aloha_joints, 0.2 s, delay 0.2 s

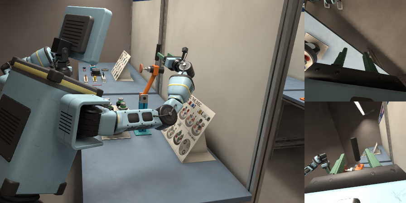R joints 106 21 -33 60 -54 53 -51, 694 -91 492, 28 93 22, 96 -27 -6, 60. L joints 129 81 -76 116 -77 111 -150, 388 424 255, 0 -1 -100, 13 99 -1, 48. Torso joints 392. Base. Camera -477 -1002 719, 73 61 -32, 65 -75 6
[2.253, 1.415, -1.332, 2.026, -1.341, 1.933, -2.612, 0.44, 1.855, 0.358, -0.583, 1.055, -0.943, 0.927, -0.893, 0.54, 0.392, 0.000, 0.000, 0.000]

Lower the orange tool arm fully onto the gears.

[2.253, 1.415, -1.331, 2.026, -1.341, 1.933, -2.612, 0.44, 1.871, 0.337, -0.591, 1.031, -0.951, 0.918, -0.894, 0.54, 0.392, 0.000, 0.000, 0.000]
